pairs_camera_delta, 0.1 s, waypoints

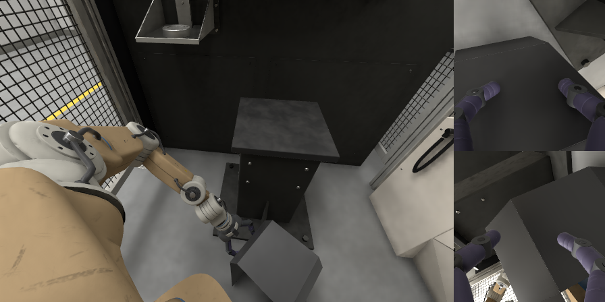R 276 429 467, -23 -49 84, -39 84 38, 66, tips 0 -42 146, 0 41 146. L 67 329 665, 51 69 52, 65 -70 30, 68, tips 0 42 146, 0 -42 147. Head 53 44. Camera 864, 0 -72 -70

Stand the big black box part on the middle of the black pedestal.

R: position x=-14 y=+12 z=+46 rotation rx=+0.1 ry=-1.2 rz=-0.9 grip=+1 thumb thumb_x=+0 thumb_y=+1 thumb_z=+0 index index_x=+0 index_y=+0 index_z=+0 | L: position x=-3 y=-6 z=-2 rotation rx=+9.5 ry=+14.7 rz=-12.6 grip=+1 thumb thumb_x=+0 thumb_y=-1 thumb_z=-1 index index_x=+0 index_y=+2 index_z=+0 | head pan=+0.2 tilt=+1.0
